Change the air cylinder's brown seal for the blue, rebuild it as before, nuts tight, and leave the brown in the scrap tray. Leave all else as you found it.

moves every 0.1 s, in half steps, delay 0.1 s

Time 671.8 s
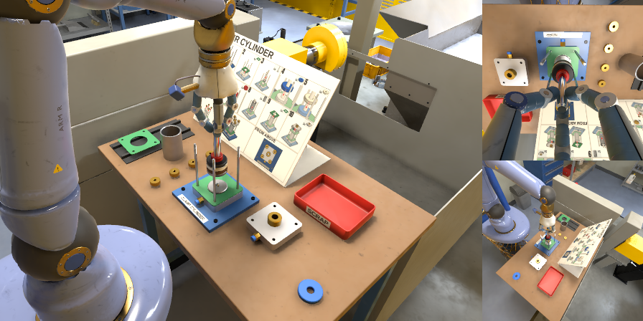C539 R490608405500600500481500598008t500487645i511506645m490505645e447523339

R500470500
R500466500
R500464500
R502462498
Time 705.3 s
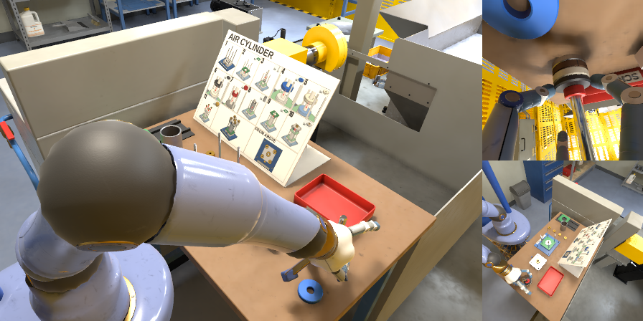C539 R557651357549576543492455589084t500480647i541524647m429541647e479547294

Ri492494499
Rt500502499i492494499
Rt500503499
Rt500504499i493493499
hold
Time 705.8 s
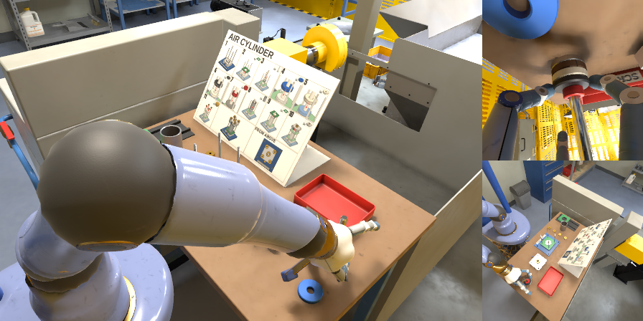C539 R557651357549576543492455589083t500480647i540523647m429541647e479547294

R500498500
R500496500
R500494500e500494498
R500492500e503494492
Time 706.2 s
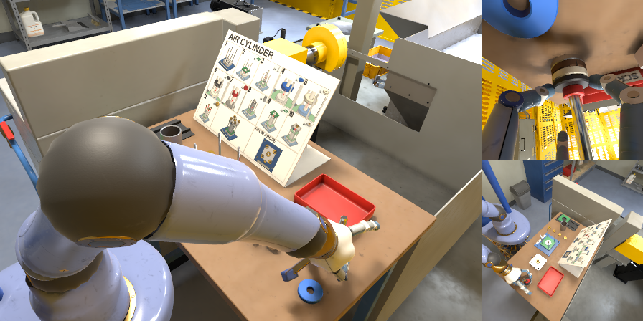C539 R557650357549576543492455589083t500480647i541522647m429541647e478546295

R500492500e502494496
R500496500t500499500i499501500e500496500
R500498500t500497501i502504500e500498500
Ri503506500
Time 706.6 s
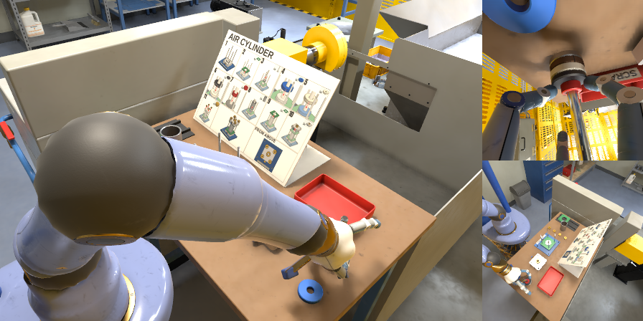C539 R557649357549576543492455589078t500482646i536520647m429541647e479545294

Rt500499500i502503500
Ri501500500
Ri500498500
hold
hold
Ri499499500
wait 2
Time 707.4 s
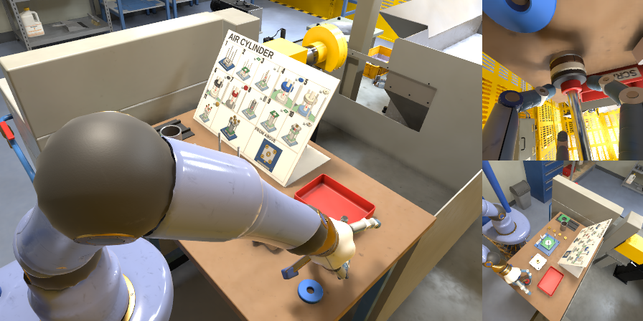C539 R557649357549576543492455589080t500481647i538522647m429541647e479545294

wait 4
Ri509505500
hold
Ri508505500
Ri505503500
hold
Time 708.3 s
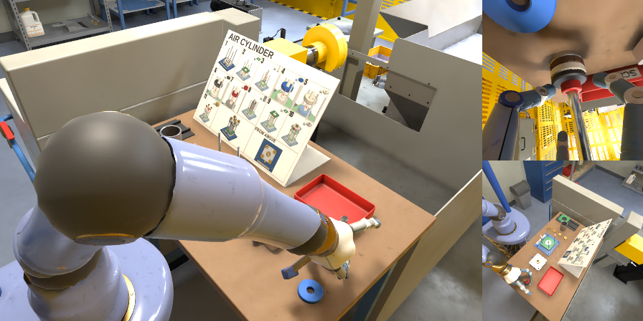C539 R557649357549576543492455589087t500481647i547527647m429541647e479545294

hold
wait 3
R502500498
R502500496
R502500496
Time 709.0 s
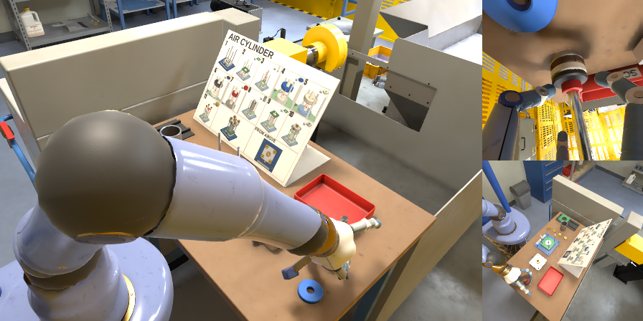C539 R557649357549576543492455589088t500481647i548528647m429541647e479545295

R502500496
hold
hold
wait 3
R500502500e500502504
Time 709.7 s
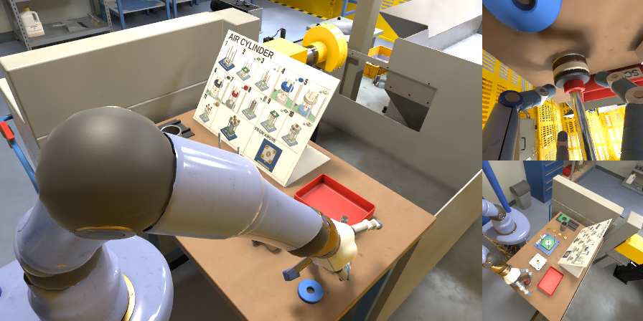C539 R557649356549576543492455589088t500481647i548528647m429541647e479545295

R500506498e500504504
R500508500e500506502
R500508500e500508500
R500508500e500508500
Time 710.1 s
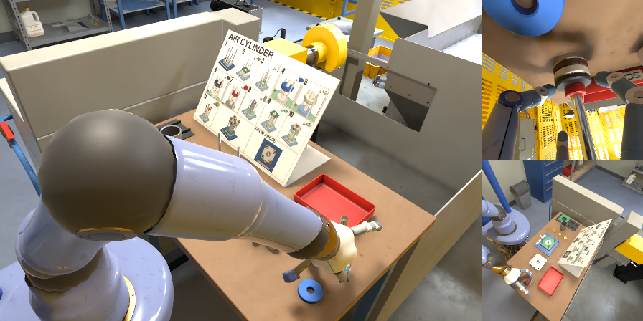C539 R557651356549576543492455589088t500481647i548528647m429541647e479546296

R500508500e500508500
R500508500e500508502
R500508500e500508502
R500506500e500506500
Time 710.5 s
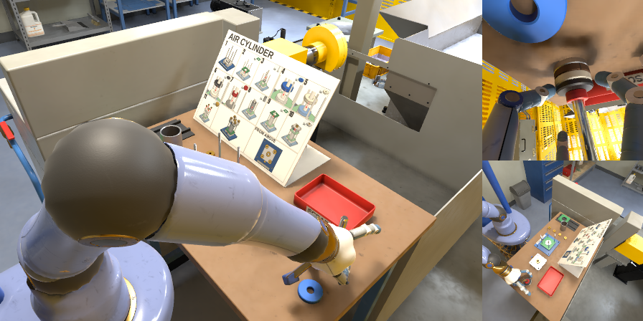C539 R557652356549576543492455589088t500481647i548528647m429541647e478548296

R500506500e500506500
hold
R500502500
hold
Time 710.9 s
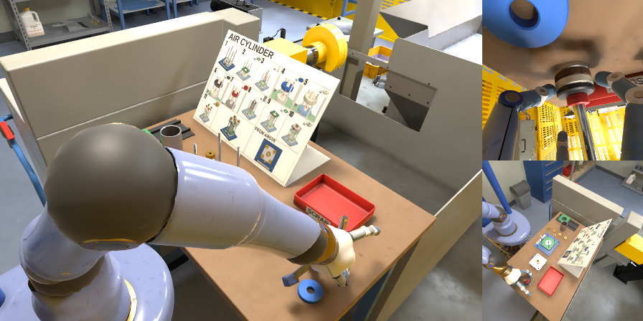C539 R557653356549576543492455589088t500481647i548528647m429541647e479549296

hold
R500500502
hold
R500500502
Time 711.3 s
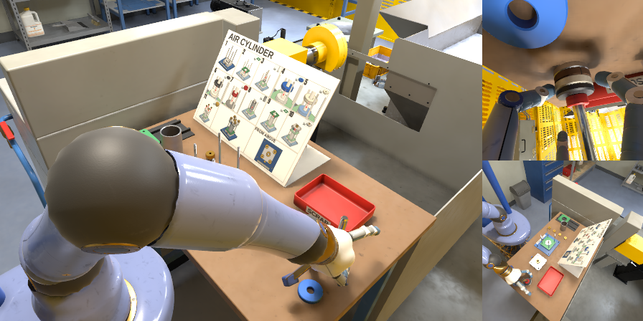C539 R557654356549576543492455589089t500481647i548528647m429541647e479549295

hold
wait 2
Ri493496500
hold
hold
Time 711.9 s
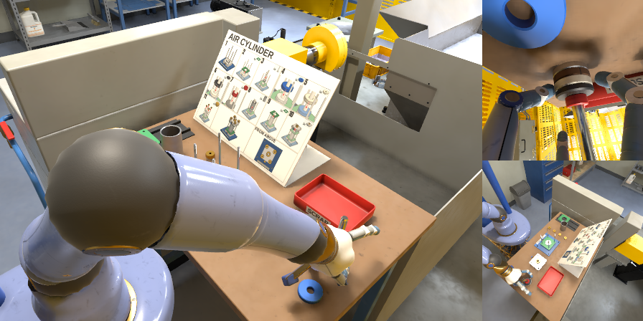C539 R557654356549576543492455589086t500481647i545526647m429541647e479550295

Ri497498500
Ri496497499
Rt500501500i495496499
Ri494496499
hold
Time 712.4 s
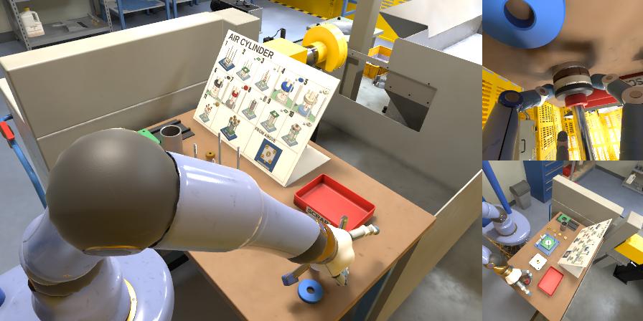C539 R557654356549576543492455589084t500480647i542524646m429541647e479550295

Rt500502500i494496500
hold
hold
Rt500502499i494497499
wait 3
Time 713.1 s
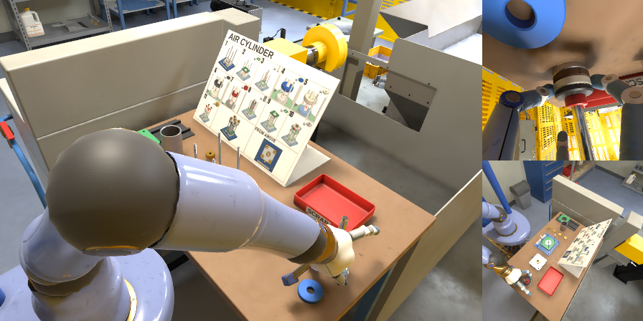C539 R557654356549576543492455589083t500481647i541524647m429541647e479550295

hold
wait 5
R498498502
hold
R498500502
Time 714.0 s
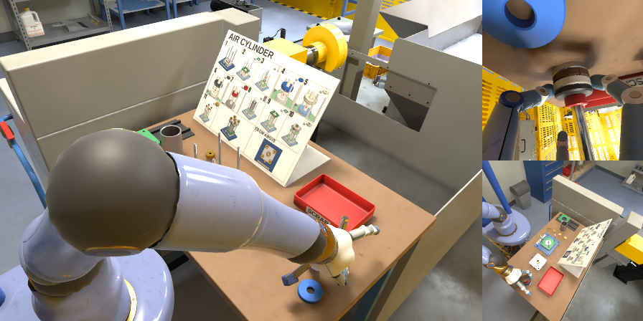C539 R557653357550576543492455589083t500480647i541524647m429541647e479550295

Re500498504
hold
hold
R500500500
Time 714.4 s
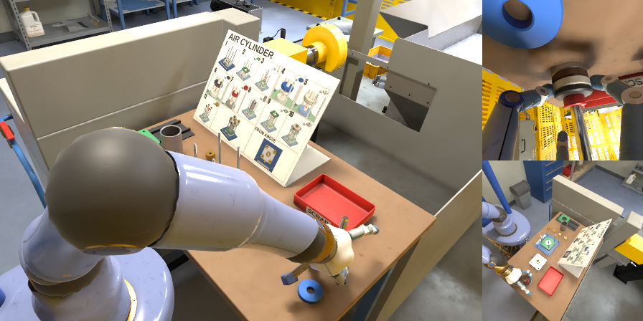C539 R557653357549576543492455589083t500480647i540524646m429541647e479549295

hold
hold
hold
R500498500
R500496500
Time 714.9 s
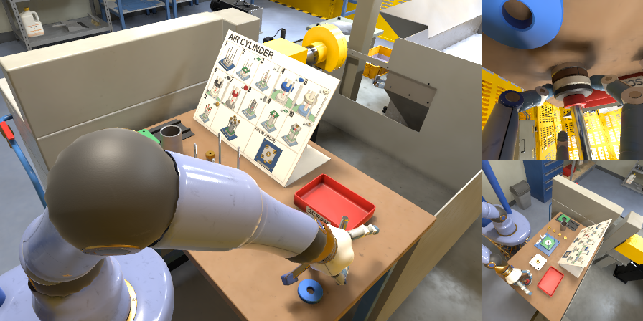C539 R557653357549576543492455589083t500480647i540524646m429541647e479549295

R500494500e500494500
R500494500e502494498
hold
hold
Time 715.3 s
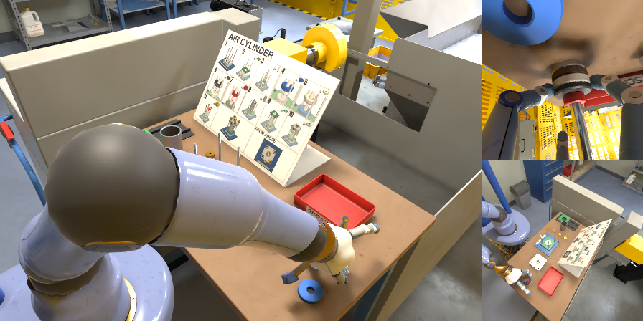C539 R557653357549576543492455589084t500480647i541524646m429541647e479549295

hold
R498498500
hold
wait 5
Rt500497499i507504500
